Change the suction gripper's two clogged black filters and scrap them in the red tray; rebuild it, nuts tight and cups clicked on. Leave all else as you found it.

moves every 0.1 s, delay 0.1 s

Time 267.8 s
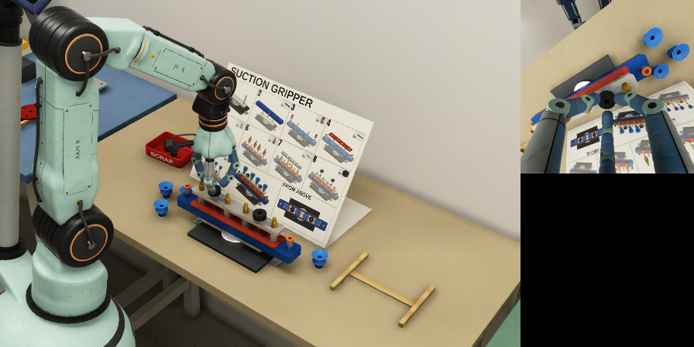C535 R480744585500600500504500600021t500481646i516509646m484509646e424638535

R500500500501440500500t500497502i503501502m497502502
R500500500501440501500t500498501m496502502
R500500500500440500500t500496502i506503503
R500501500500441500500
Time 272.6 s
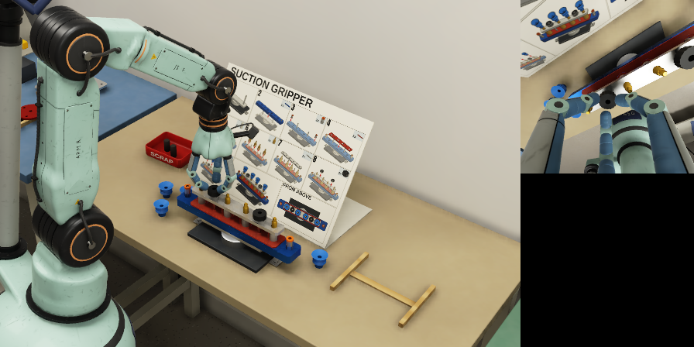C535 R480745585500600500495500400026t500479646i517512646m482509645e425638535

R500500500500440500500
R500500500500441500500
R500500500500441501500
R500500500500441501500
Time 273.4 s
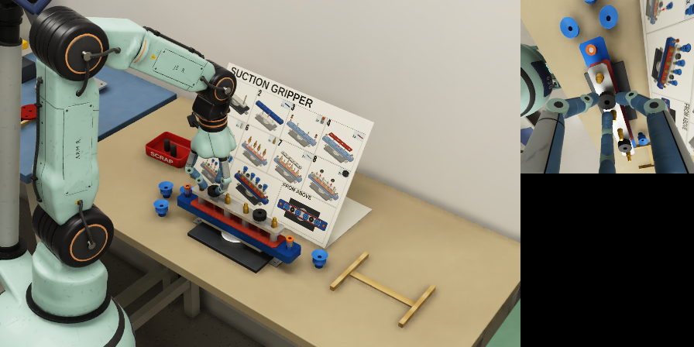C535 R480745585500600500598500518027t500478646i519511646m481511646e425638535

R500500500500441500500
R500500500500440500500
R500500500500441501500t500503501i497498501m503498501
R500500500500440501500t500508497i490494495m510494495
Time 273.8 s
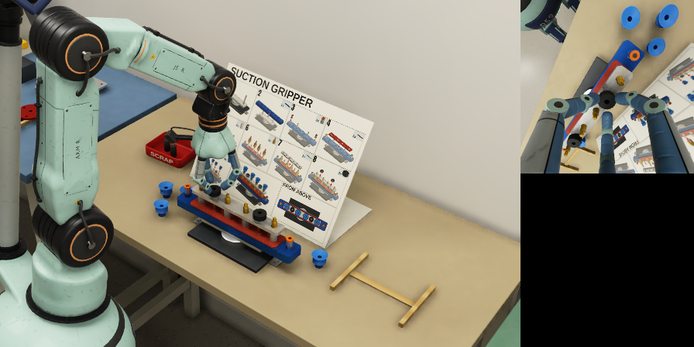C535 R480745585501600500547500588027t500478646i519511646m481511646e424638535

R500500500501440500500t500502500i497498500m502499500
R500500500501440500500t500510496i487493494m513493494
R500500500500440500500t500497501i503502502m497502502
R500500500500440500500t500497501i504502502m496502502
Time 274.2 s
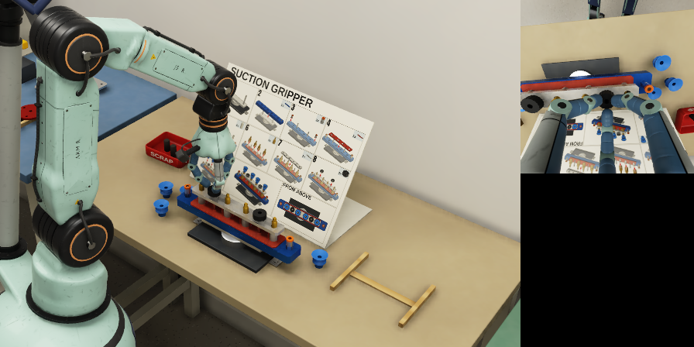C535 R480745585500600500460500592014t500484645i512507644m487507644e425638535

R500500500500441500500
R500500500501441500500
R500501500501441500500
R500502500500440500500
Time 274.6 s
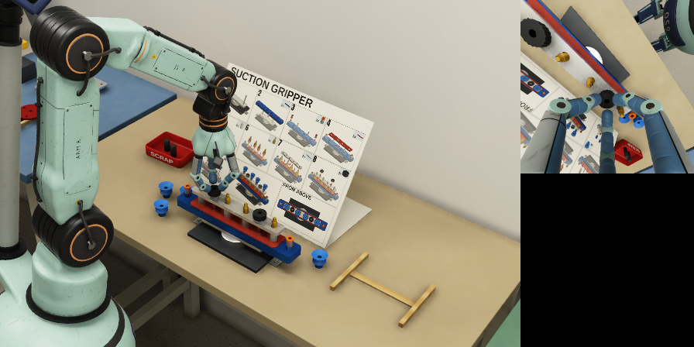C535 R480745585500600500403500526020t500481646i516509646m484509646e425638535

R500503500500444500500
R500505500501465500500
R500506500500491500500
R500505500500523500500t500500501
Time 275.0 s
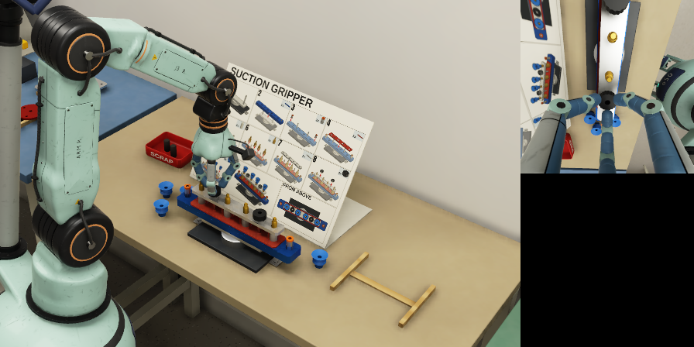C535 R480746585500600500412500453021t500481646i516510646m484509646e425638536

R500504500500548500500t500502499i497498499m504498498
R500504500500559500500t500505498i493496497m507496497
R500504500499561500500
R500504500499562500500t500504499i494497498
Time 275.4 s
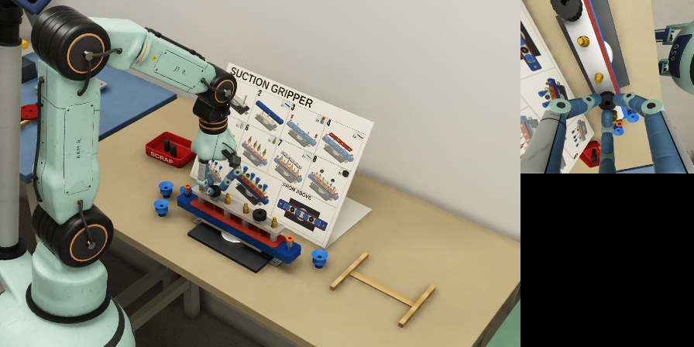C535 R481746585500600500400500506020t500482646i516509645m484509646e425638536

R500504500500562500500
R500504500500562500500
R499504500500561500500m505497498
R499504500500561500500
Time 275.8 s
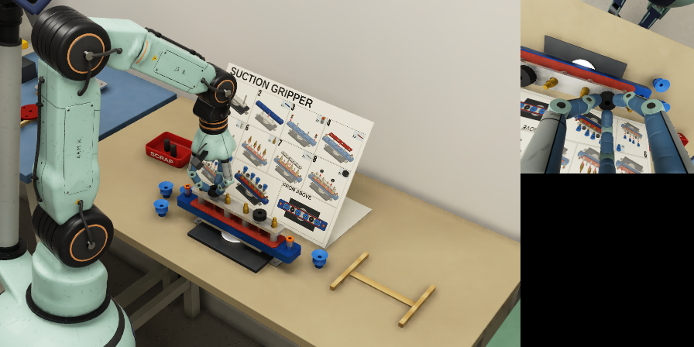C535 R481746585500600500453500588020t500482646i515509645m485508646e425638536

R499504500500561500500
R499504500499561501500
R499504500499562501500
R499504501500561500500
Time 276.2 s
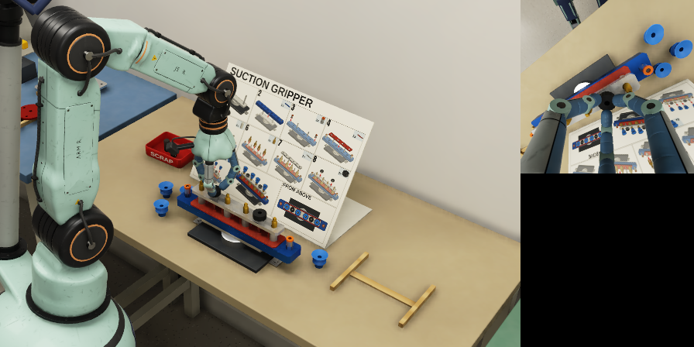C535 R481746584500600500529500596020t500482646i515509645m484508646e425638536

R499504501500561500500m506498498
R499504501500561500500i496498499
R500504501499562500500m507498497
R499504501499562500500
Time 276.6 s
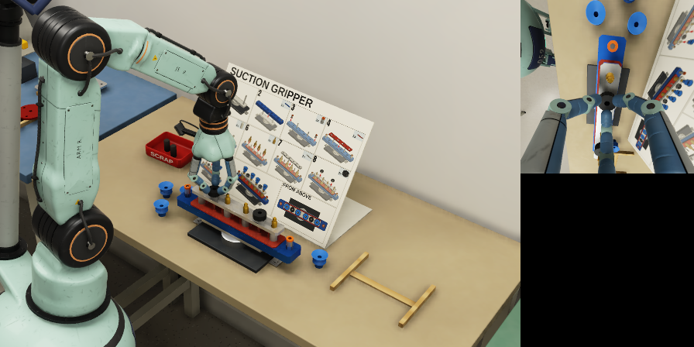C535 R481746584500600500593500537020t500482646i514509645m484508646e425638536

R499504501500562500500
R500504501500561500500
R500504501500561500500
R500504501499561500500i496496498
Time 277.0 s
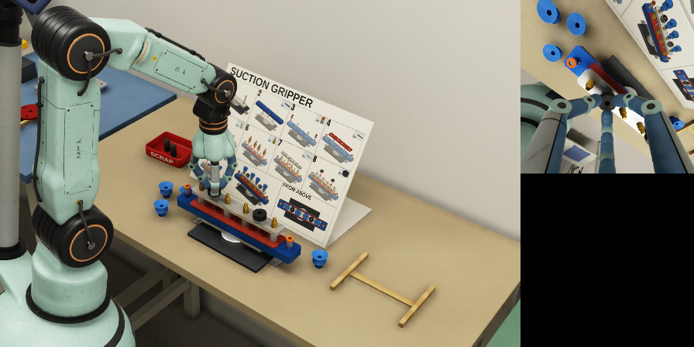C535 R480746584500600500587500450019t500482646i514510645m484509646e425638536

R500504501499561500500
R500505501499561500500
R500504500500561500500
R500504500500561500500m506496498
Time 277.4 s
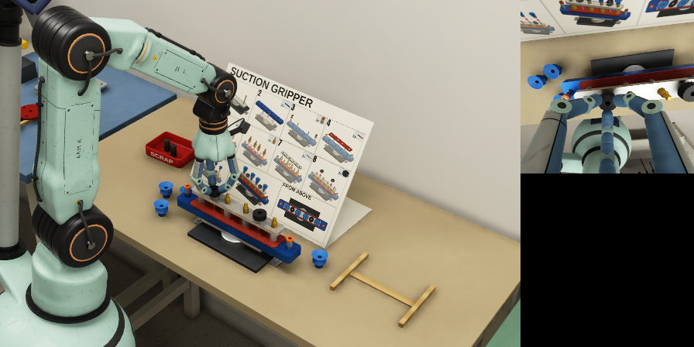C535 R480746585500600500515500401020t500483646i515510645m484509646e426638536

R500504500499558500500
R500504501499536500500i494497499
Rm505497498
R500504500500503500500
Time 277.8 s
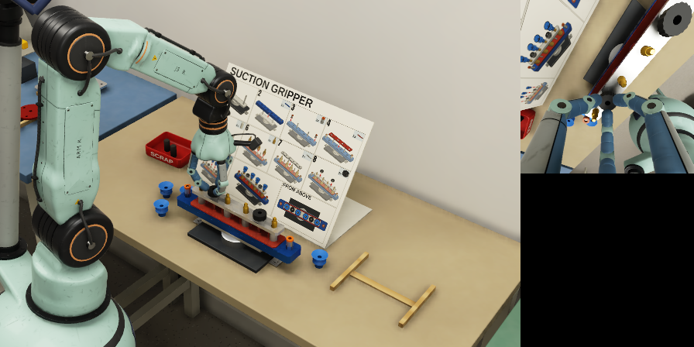C535 R480746585500600500444500417019t500482646i516509645m485509646e425638536

hold
Rt500503499i496498499m504498499
R500500500t500501500i499499500m501499500
R500496500500497500500t500499500i501501500m499501500
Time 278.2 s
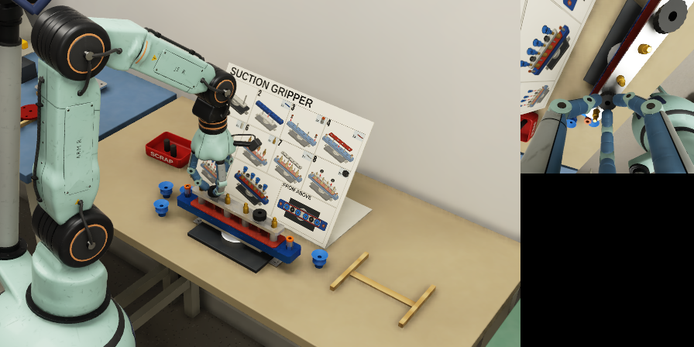C535 R480746585500600500442500419019t500482646i515509646m485509646e425638536

R500497500500476500500t500497500i502501500m498501500
R500499500501453501500m497502500
R500500500501443501500t500497500i503501500m497502500
R501500500500441500500
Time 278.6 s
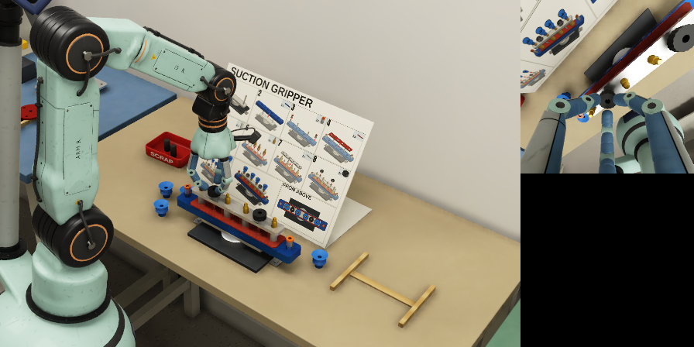C535 R480745585500600500486500401024t500480646i517510646m483510646e425638535

R500500500500441500500t500499501i502501501
R500500500501441500500t500499501m499501501
R500500500501441500500
R500500500500440500500
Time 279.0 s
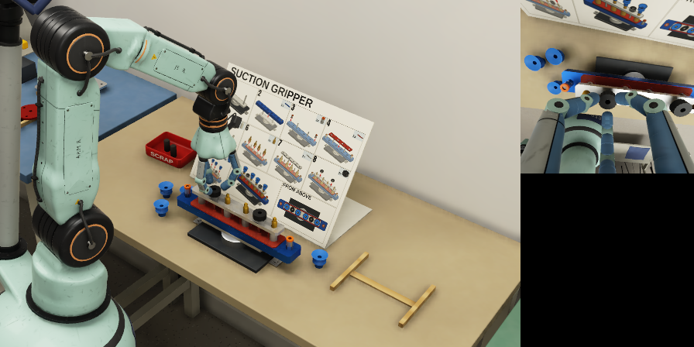C535 R480745585500600500559500419027t500478647i519511647m481511646e425638535

R500500500500439500500
R500500500501441501500
R500500500501440501500
R500500500500440500500
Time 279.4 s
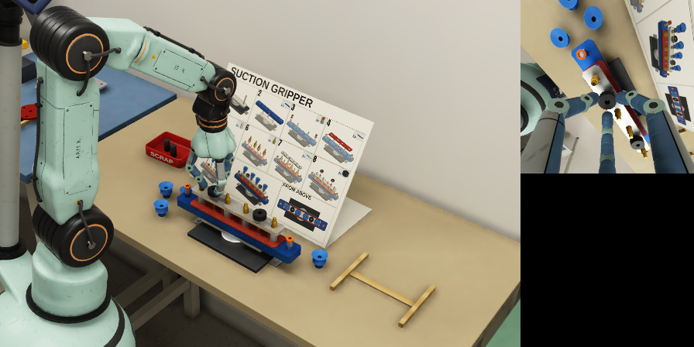C535 R480745585500600500600500496028t500478647i519511647m481511647e425638535

R500500500500439500500
R500500500500440500500
R500500500501440500500
R500500500501440500500t500501500i499499500m501499500
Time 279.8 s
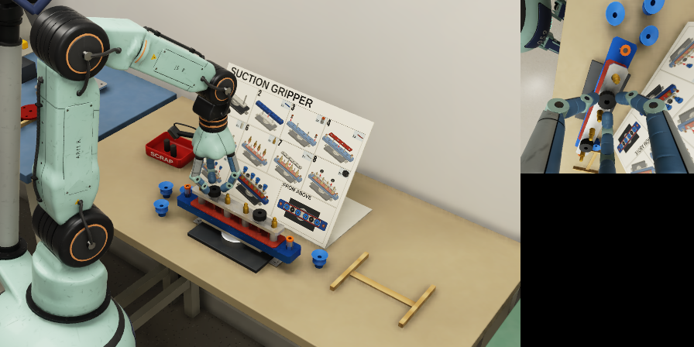C535 R480745585500600500565500576028t500478647i519511647m481511647e425638535

R500500500500441500500t500508497i490494496m510494496
R500500500500441500500t500503500i497498500m503498500
R500500500500441500500t500509496i488493494m512493494
R500500500500440500500t500498501i502501501m498501501
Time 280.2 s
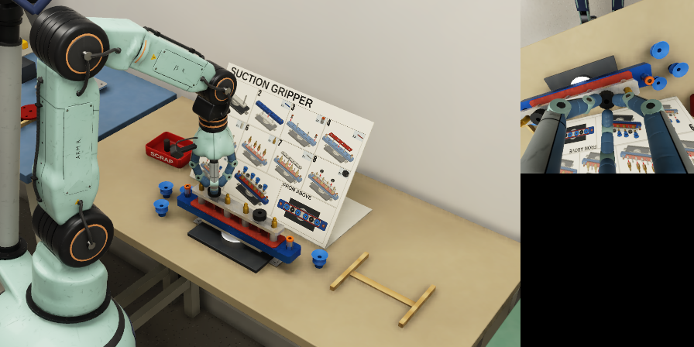C535 R480745585500600500481500598017t500483645i514508645m486508645e425638535

R500500500500440500500t500498501
R500500500500441500500m494503503
R500500500501441500500
R500500500501440500500
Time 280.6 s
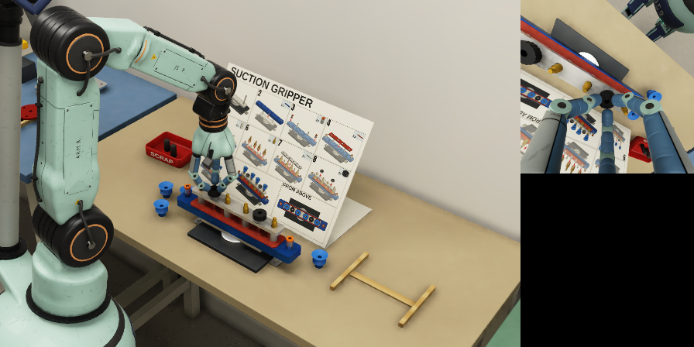C535 R480745585500600500411500546019t500482646i515508646m485509646e425638535

R500502500500440500500
R500503500500445500500
R500505500500466500500
R500506500500492500500
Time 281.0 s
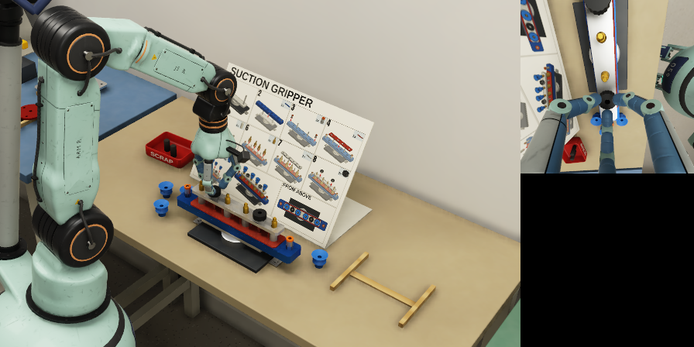C535 R480746585500600500408500461020t500481646i515509646m484509646e425638536

R500506500500523500500i502499501
R500505501500547500500i503499502
R500505501500559500500
R501505500500562500500i502501502m501499500
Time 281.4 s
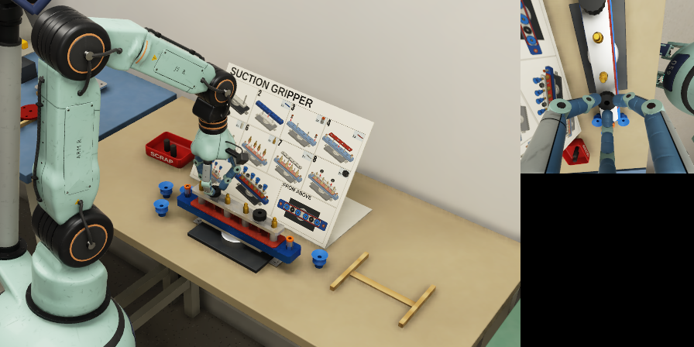C535 R480746585500600500401500484021t500481646i515509645m484509646e425638536

R501505500500561500500t500505498i497499499m505496497
R500505500500561500500i496498499m506495497
R500505500500561500500t500505498
R500505500499561500500i496498499m505496498
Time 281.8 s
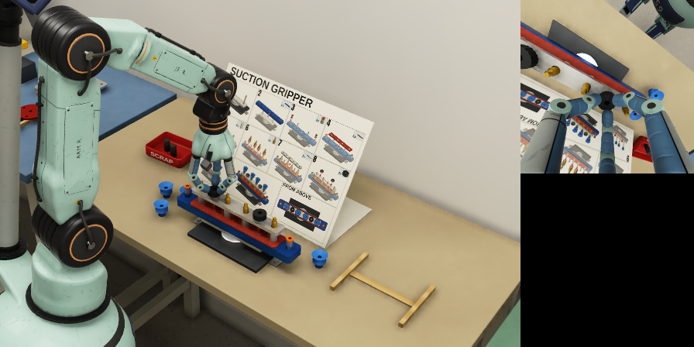C535 R480746585500600500427500568019t500482646i515509645m485509646e425638536

R500505500499561500500
R500505500500562500500
R500505500500562500500
R499505500499561500500m506497498
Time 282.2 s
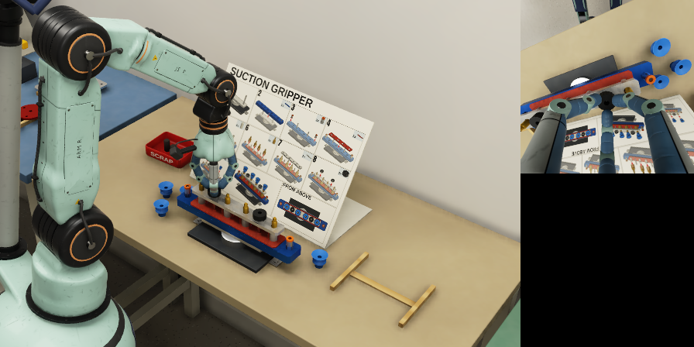C535 R481746585500600500507500600019t500482646i515508644m485509646e425638536

R499505500499561500500
R499505500500561500500
R499505500500562500500
R499505500500561500500
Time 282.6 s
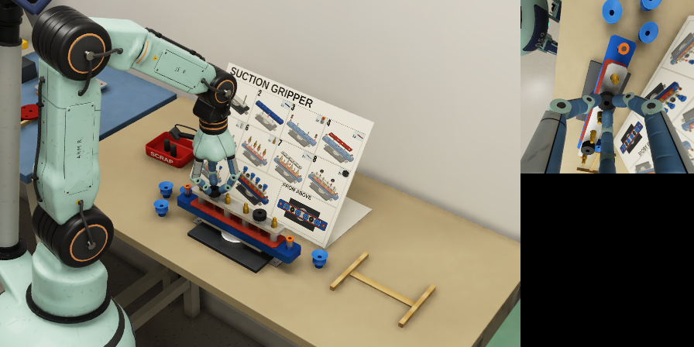C535 R481746585501600500589499546019t500482646i514509644m485509646e425638536

R499505500499560500500
R499505501499561501500
R499505501500562501500
R499505501500562500500
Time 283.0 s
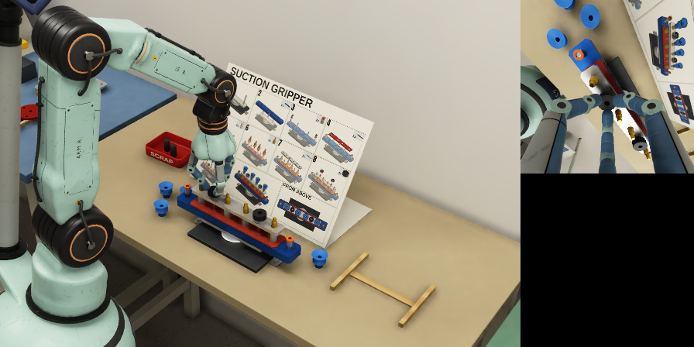C535 R481746584500600500596500471019t500482646i514509644m485510646e426638536

R499505501499562500500
R500505501499561500500
R500505501500561500500
R500505501500561500500
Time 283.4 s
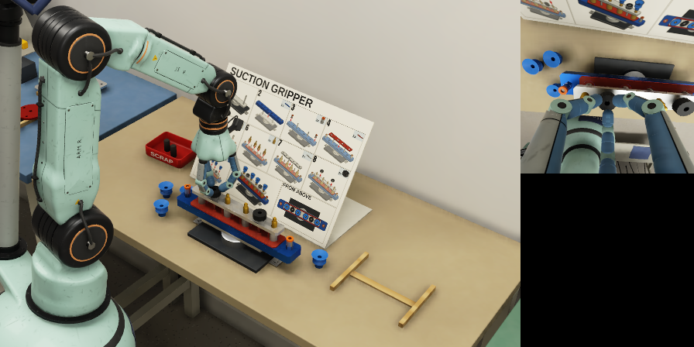C535 R481746584500600500536500407019t500483646i514509644m485510646e426638536

R500505501500561500500
R500505501500557500500
R500505501500536500500t500503499i495497499m506494497
R500505501500514500500
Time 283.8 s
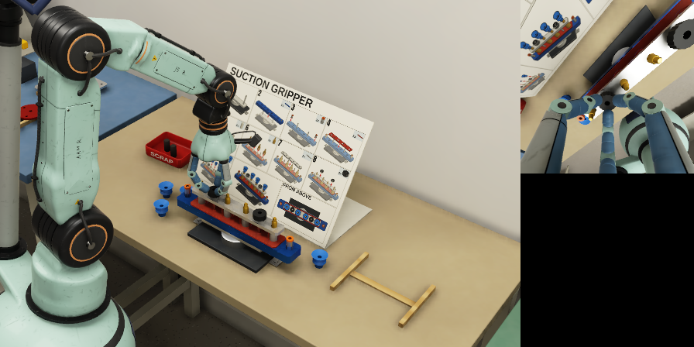C535 R480746584500600500451500413019t500483646i515509644m485510646e425638536

hold
hold
R500501501t500502499i496498499m504496498
R500497501500497501500t500501500i499499500m502499500
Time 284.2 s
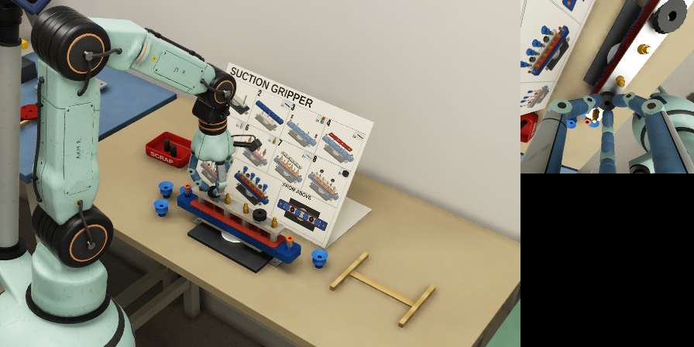C535 R480746584501600500442500419019t500483646i515509645m485510646e425638536

R500497501500477500500t500499500i501501500m498501500
R500499501501455500500t500497500i502501499m497502500
R500500500501444500500t500497500
R501500500500443500500t500497501i502500501m497502501
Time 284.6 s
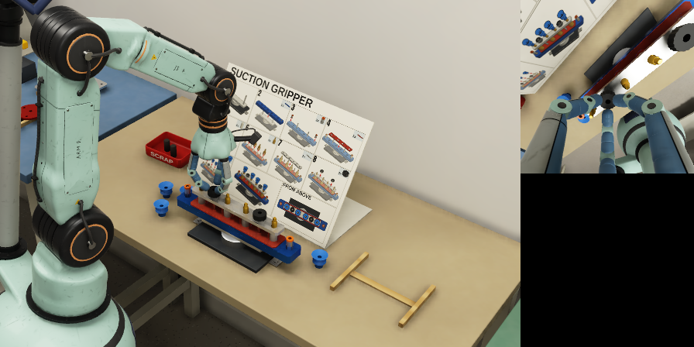C535 R480745585500600500473500404019t500482645i515510645m485509646e425638535

R500500500500442500500t500497501i502501502
R500500500500442500500i502501502m498501501
R500500500501442500500
R500500500501442501500m499500500
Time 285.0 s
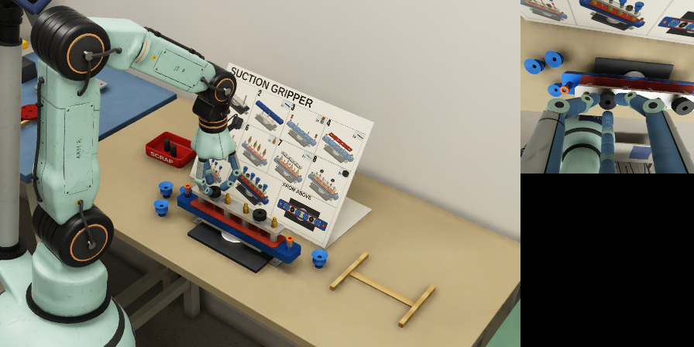C535 R480746585500600500555500417026t500479646i518511646m482511646e425638535

R500500500500443501500i501500500
R500500500500443500500
R500500500500441500500
R500500500501441500500
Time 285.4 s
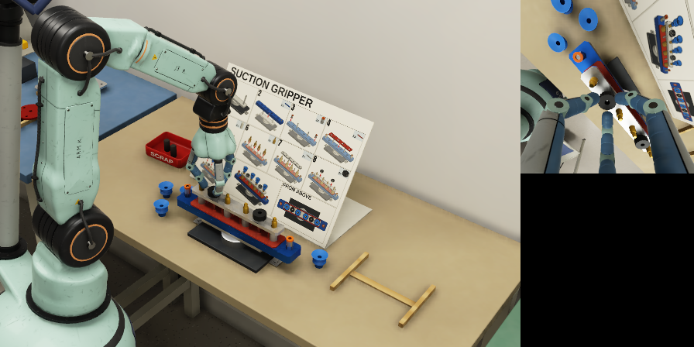C535 R480745585500600500599500488027t500478646i519511646m481511646e425638535

R500500500501443500500
R500500500500443500500
R500500500500443500500
R500500500500442500500t500503500i497498500m503498500
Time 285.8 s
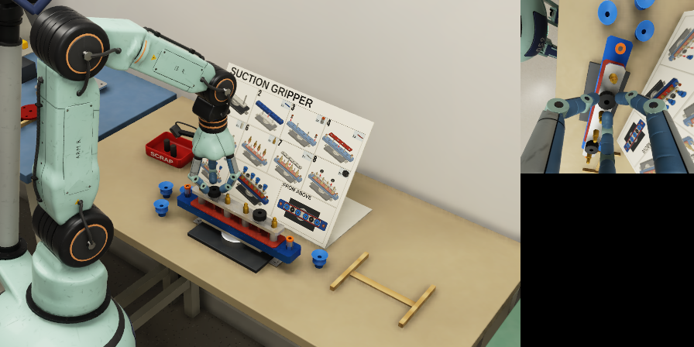C535 R480745585500600500572500569027t500478646i519511646m481511646e425638535

R500500500500442500500t500507497i491495496m509494496
R500500500500442500500t500503500i497499500m502499500
R500500500500442500500t500509496i487493494m512493494
R500500500500442500500t500497502i502502502m498502502
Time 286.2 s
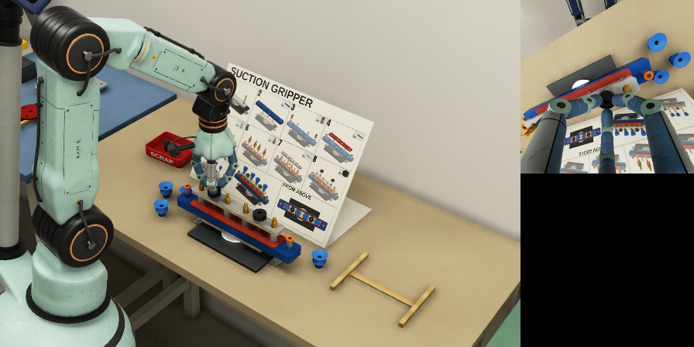C535 R480745585500600500494500600016t500483645i514508645m487507645e425638535

R500500500500443501500t500506498i492495496m509495496
R500500500500443501500t500495502i507504503m494504503
R500501500501443500500
R500501500501441500500t500495502m493504503
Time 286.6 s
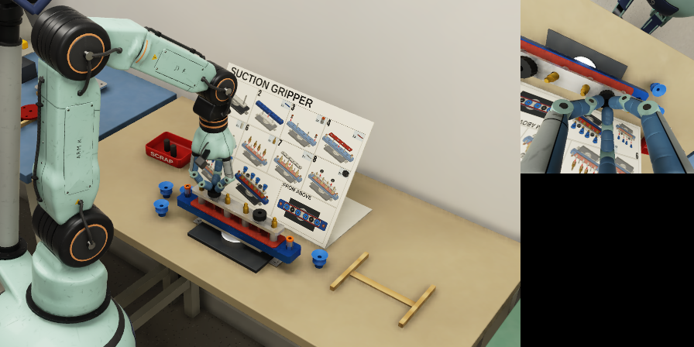C535 R480745585500600500420500561007t500486644i509505643m491505643e425638536

R500501500500442500500
R500503500500446500500m498501501
R500505500501467500500i501500501
R500506499501492500500
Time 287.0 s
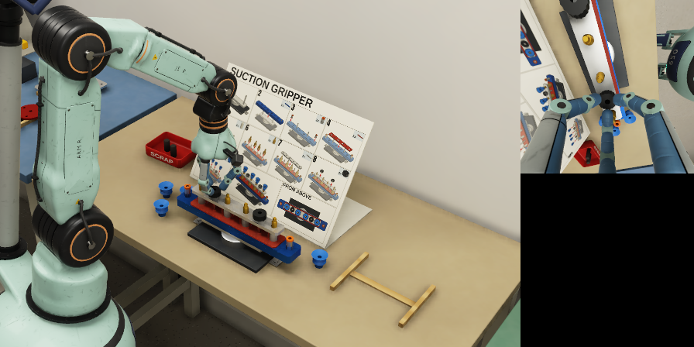C535 R480746585500600500402500480021t500481646i515510646m485509646e425638536

R500506500500522500500
R501506501499547500500t500501500i503498502
R501506501499558500500
R500506500500560499500i503499502
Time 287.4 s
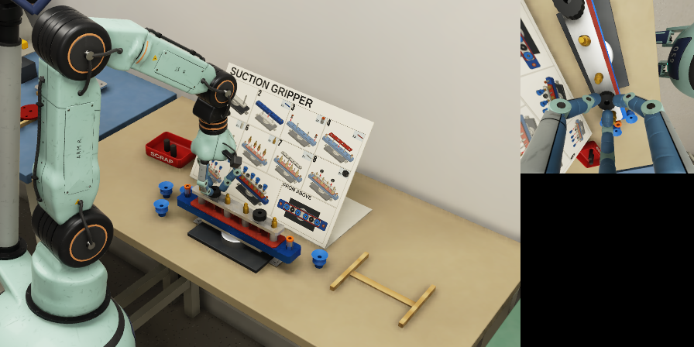C535 R480746585500600500400500503021t500481647i515509645m484510647e426638536

R500506500500559499500i503499503
R500506500500560500500m499499500
R500506500500559500500t500502500i504500503
R500506500500560500500m499499500
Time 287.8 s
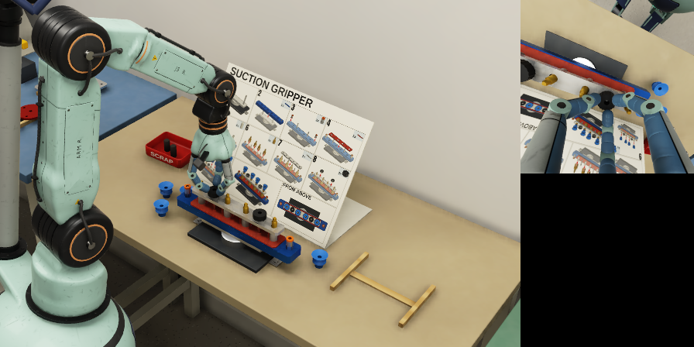C535 R480746585500600500438500578021t500480647i515508645m484510647e426638536

R500506499500559500500i505501503m500499500
R500506499499559500500t500503499
R499506500499560500500i505501504
R499506500499559500500t500503499i506501504m500498500
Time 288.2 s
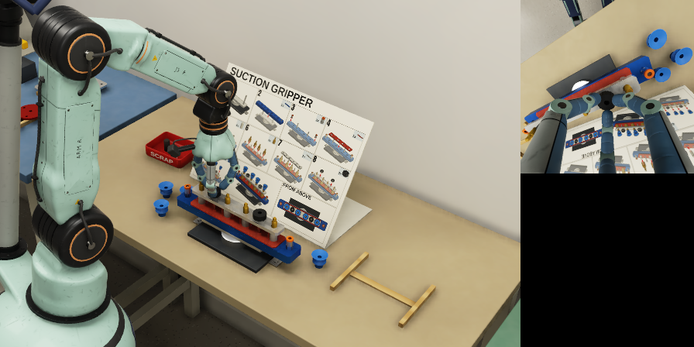C535 R481746585500600500521500598021t500481647i515509645m484510647e426638536

R499506500500560500500
R499506500500559500500i507501504
R499506500499560500500
R499505500499560500500t500503499i505500502
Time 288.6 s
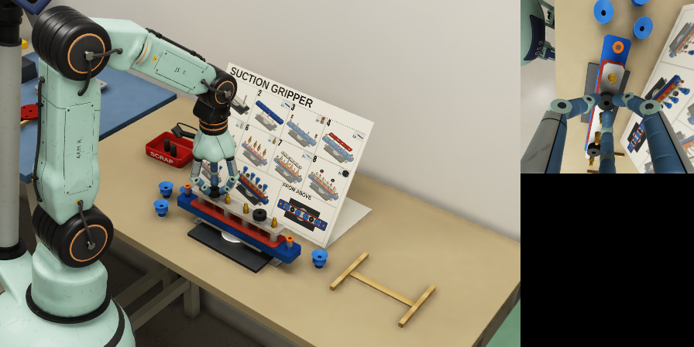C535 R481747585500600501588499548023t500481647i517510648m483510647e425638536

R500504501500559500500i499500499
R500504502500560500500i496500497m501495499
R501502502500559500500i495500497
R501500501500555500500t500498499i500503497m498499499
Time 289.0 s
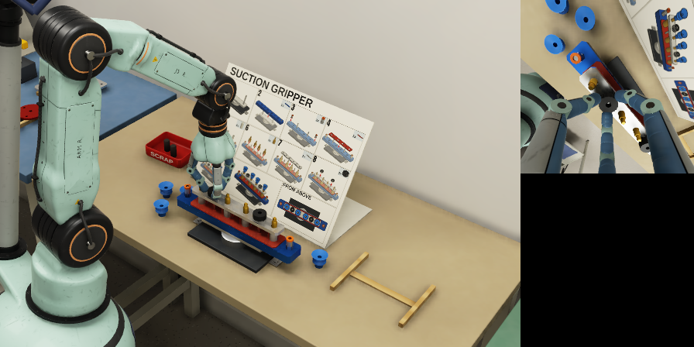C535 R480748584500600500593500463025t500481647i520510649m482510647e426638536

R500497500500535499500t500497499i501503498m497497499
R500495500500513499500t500497499m497499499
R500496500t500497499m498501499
R500500500t500498501i501500501m500502500
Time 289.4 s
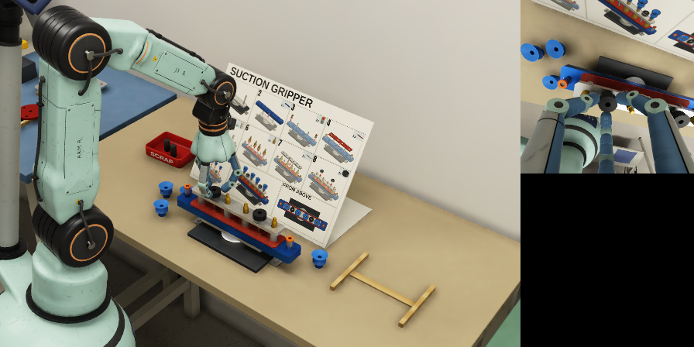C535 R480747585500600500561500421029t500478646i520512646m480509646e425638536

R500503500t500499501
R500505500m500502501
R500504500m500501500
R500503500t500505500i495497500m504498500
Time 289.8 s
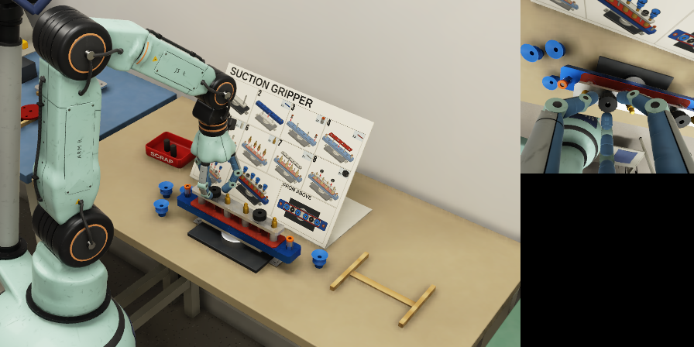C535 R480748585500600500561500421032t500476647i521512647m479511647e426638536

hold
Rt500506500i495497500m504498500
Rt500501499i498499499m501500499
Rt500513494i484491491m515491492
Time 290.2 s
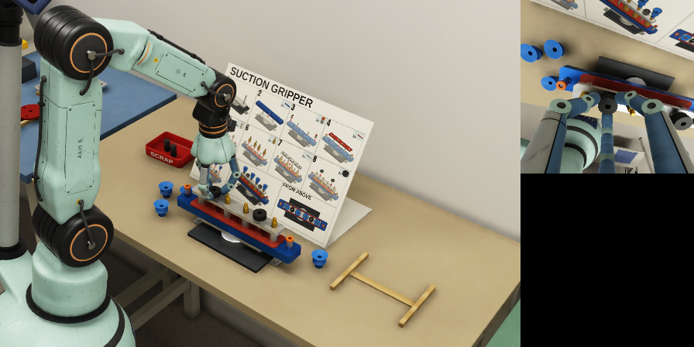C535 R480748585500600500561500421026t500480647i518511648m481511647e426638536

Rt500523487i471483480m528484481
Rt500530481i464479470m535480472
Rm535480471
Rm535480472
Ri465480471
hold
R500499499500502500500
